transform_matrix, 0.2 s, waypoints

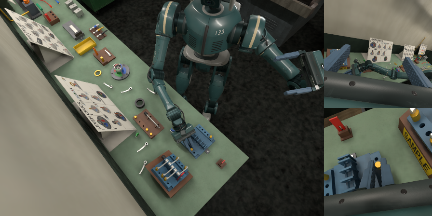R 619 79 42, 49 59 -64, 78 -63 0, 13. L 413 305 501, 44 -90 -7, -87 -44 22, 110. Base. Camera 888 92 1062, -39 -21 -90, -33 94 -7
right matrix: 0.401 0.776 0.487 0.619 0.498 -0.631 0.595 0.079 0.769 0.004 -0.640 0.042; gripper: 0.013
left matrix: 0.227 -0.868 0.441 0.413 0.036 -0.445 -0.895 0.305 0.973 0.219 -0.070 0.501; gripper: 0.110
base: 0.000 0.000 0.000

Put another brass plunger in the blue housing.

right matrix: 0.404 0.776 0.485 0.619 0.500 -0.631 0.593 0.079 0.766 0.003 -0.643 0.042; gripper: 0.000
left matrix: 0.227 -0.869 0.441 0.413 0.036 -0.445 -0.895 0.305 0.973 0.219 -0.070 0.501
base: 0.000 0.000 -0.001
